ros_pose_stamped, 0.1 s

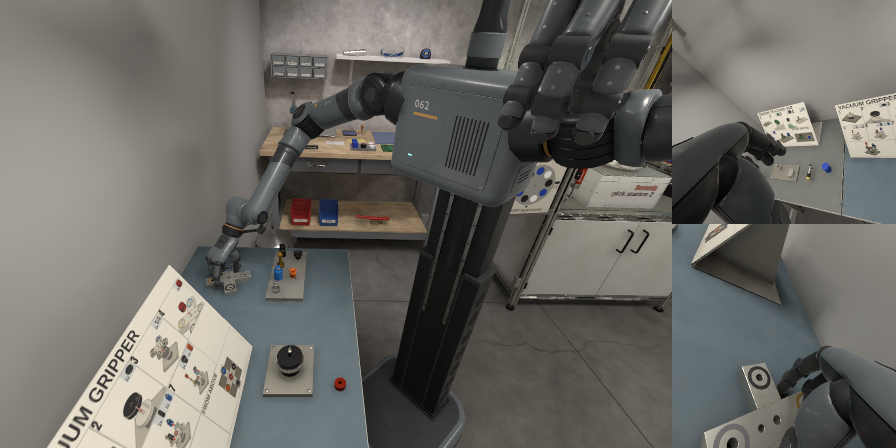R 452 -466 20, 0 1 -100, 96 27 0, 40, tips 17 8 124, 27 85 125, 6 44 74, -13 41 65. L 435 256 659, 0 0 -100, -100 0 0, 96, tips 17 13 122, 29 -106 123, 6 -107 125, -18 -107 121. Base. Camera 743 333 700, -59 -62 -51, -74 67 4
right_pose: {position: {x: 0.4524, y: -0.4661, z: 0.0200}, orientation: {x: -0.605, y: -0.796, z: -0.001, w: 0.003}}
right_gripper: {position: 0.0404}
right_thumb: {thumb_x: 0.0167, thumb_y: 0.0076, thumb_z: 0.1236}
right_index: {index_x: 0.0270, index_y: 0.0852, index_z: 0.1254}
right_middle: {middle_x: 0.0056, middle_y: 0.0437, middle_z: 0.0736}
right_ring: {ring_x: -0.0132, ring_y: 0.0407, ring_z: 0.0654}
left_pose: {position: {x: 0.4353, y: 0.2564, z: 0.6591}, orientation: {x: 0.707, y: -0.707, z: 0.000, w: 0.000}}
left_gripper: {position: 0.0960}
left_thumb: {thumb_x: 0.0169, thumb_y: 0.0127, thumb_z: 0.1220}
left_index: {index_x: 0.0291, index_y: -0.1060, index_z: 0.1235}
left_middle: {middle_x: 0.0056, middle_y: -0.1069, middle_z: 0.1246}
left_ring: {ring_x: -0.0180, ring_y: -0.1070, ring_z: 0.1210}
base: {forward: 0.0000, left: 0.0000, turn_left: 0.000}

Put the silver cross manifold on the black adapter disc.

right_pose: {position: {x: 0.4525, y: -0.4666, z: 0.0179}, orientation: {x: -0.606, y: -0.796, z: -0.001, w: 0.002}}
right_gripper: {position: 0.0382}
right_thumb: {thumb_x: 0.0168, thumb_y: 0.0076, thumb_z: 0.1236}
right_index: {index_x: 0.0271, index_y: 0.0822, index_z: 0.1254}
right_middle: {middle_x: 0.0056, middle_y: 0.0436, middle_z: 0.0753}
right_ring: {ring_x: -0.0132, ring_y: 0.0406, ring_z: 0.0672}
left_pose: {position: {x: 0.4352, y: 0.2568, z: 0.6590}, orientation: {x: 0.707, y: -0.707, z: 0.000, w: 0.000}}
